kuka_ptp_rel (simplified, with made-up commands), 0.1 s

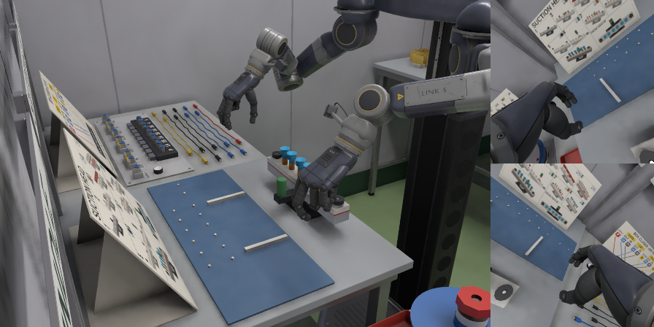R joints 65 56 -72 122 41 -93 37, 450 -236 166, 0 0 -100, 100 0 0, 61, tips 15 9 125, 24 85 126, 7 84 125, -10 41 65, -21 39 59. L joints 58 96 -104 112 55 -55 68, 494 213 133, 0 -1 -100, -100 1 0, 38, tips 15 -20 124, 24 -73 125, 6 -73 125, -10 -40 66, -21 -39 59. Torso joints 621. Base. Camera 946 848 625, -38 -81 -45, -90 44 -3

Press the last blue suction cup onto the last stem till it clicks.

R: PTP_REL {A1 0.12, A2 -0.10, A3 -0.09, A4 -0.11, A5 -0.06, A6 0.17, A7 -0.16}
R: GRIP(60.4)
